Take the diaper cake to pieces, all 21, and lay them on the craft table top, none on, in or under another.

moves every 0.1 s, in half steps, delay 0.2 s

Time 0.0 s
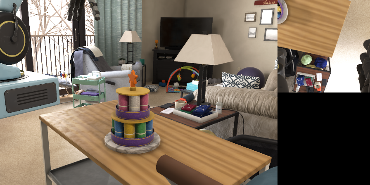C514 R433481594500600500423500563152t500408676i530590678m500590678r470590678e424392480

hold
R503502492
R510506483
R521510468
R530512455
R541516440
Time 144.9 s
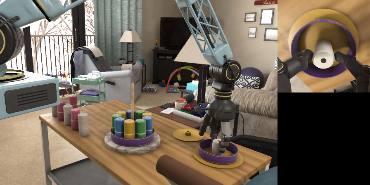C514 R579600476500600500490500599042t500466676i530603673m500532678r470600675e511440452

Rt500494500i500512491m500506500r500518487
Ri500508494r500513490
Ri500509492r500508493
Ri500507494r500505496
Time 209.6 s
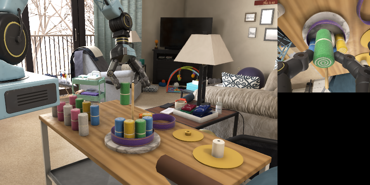C514 R485556531508595470597499526037t500469676i530598676m500529678r470598676e423405499

R409500538
R423516531
R442540522e472520529
R468568514
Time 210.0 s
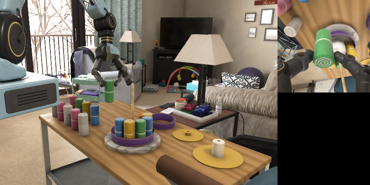C514 R467556539508595470597499526037t500469676i530598676m500529678r470598676e413404500

R487586508
R499590502
R503584500
R502572501
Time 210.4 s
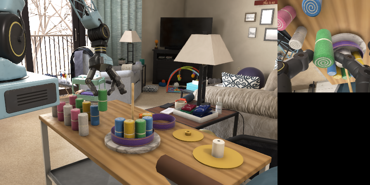C514 R461570542508595469597500526037t500469675i530598676m500529678r470598676e410410508

R503562502
R502550501
R499538502
R500524500
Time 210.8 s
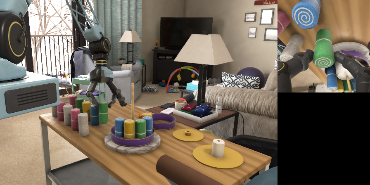C514 R461584542508595469597500526037t500469675i530598676m500529678r470598676e413420517

R500516500
hold
hold
hold
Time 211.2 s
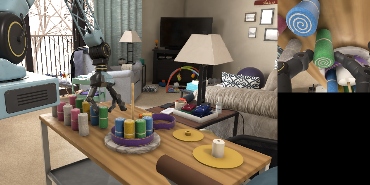C514 R461589542508595470597500526037t500469675i530598676m500529678r470598676e414424521

R500500500
R500504500
R500506500
R500506500
R500506500
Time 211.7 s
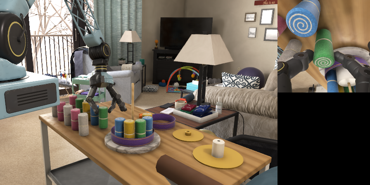C514 R461589542508595470597500526037t500469675i530598676m500529678r470598676e414424521

R501506498
R501506498
R500506500
R500508500
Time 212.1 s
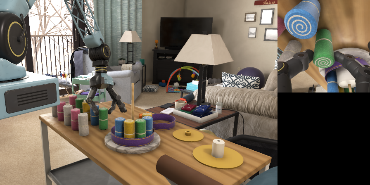C514 R461591542508595470597500526037t500469675i530598676m500529678r470598676e414425522

R500508500
R500498500
R500498500
hold
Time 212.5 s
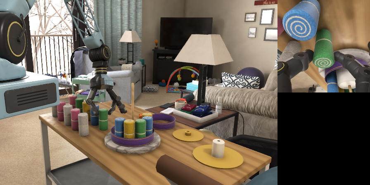C514 R461592542508595470597500526037t500469675i530598676m500529678r470598676e414426522

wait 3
Rt500506499m500490498
Rt500501500m500498500
Rt500499500m500501500
hold
Rt500499500m500501500
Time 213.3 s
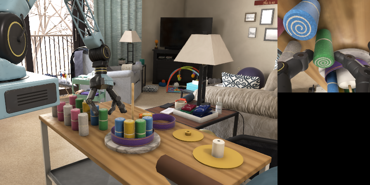C514 R461591542508595470597500526040t500467676i530598676m500531678r470598676e414425522

Rt500499500
Rt500496500m500503500
Rt500491500i500511494m500508500r500511494
Ri500519488r500515491
Rt500495500i500518488r500514491
Ri500514489r500511492
Ri500510492r500511491
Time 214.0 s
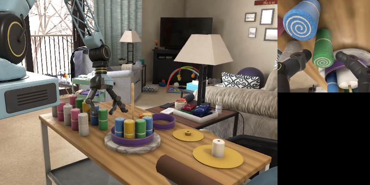C514 R461591542508595470597500526054t500460676i530607671m500537678r470606671e414425522

Ri500507494r500511491
hold
Ri500501499
Ri500503497
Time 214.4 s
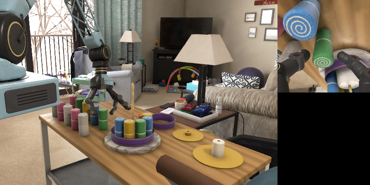C514 R461591542508595470597500526057t500459676i530623658m500539678r470620661e414425522

Ri500504496r500501499
hold
R500490500i500504496
R500478500
R500458500
R501442498
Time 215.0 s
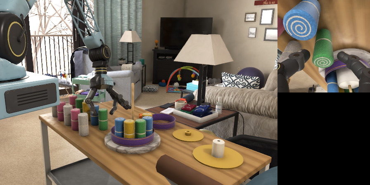C514 R461591542508595470597500526057t500459676i530622660m500539678r470625657e414425522

R510430500500504500500
R521426498500508500500
R545436496497516500500
R569450493497526500500
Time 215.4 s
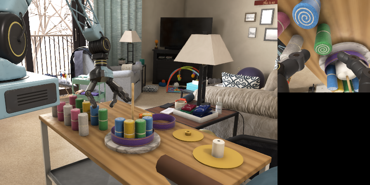C514 R461580542508595470597500525057t500459676i530622660m500539678r470625657e413418516

R590466491496534499500
R599472490496538499500
R602476485497538500500
R603480481497536500500
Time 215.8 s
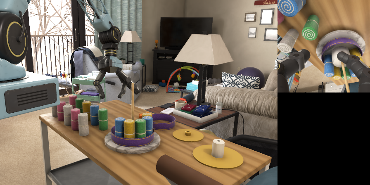C514 R474570541503595469600500509057t500459676i530622660m500539678r470625657e418414512

R601488467497534500500
R588496453497530500500
R578506433500528500500
R570510417501526498500
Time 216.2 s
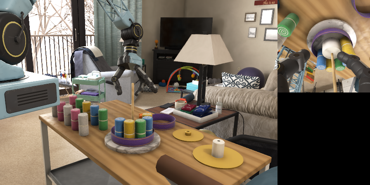C514 R493566537494594467599500484057t500459676i530622660m500539678r470625657e431418513

R562514414501522498500
R555514421500520500500
R542520442500514500500
R528526461500508500500
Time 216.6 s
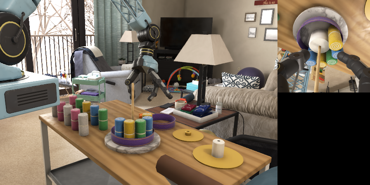C514 R508567522488594468594500466057t500459676i530622660m500539678r470625657e442419510

R512528484498504499500
R504524495
R500516500
hold
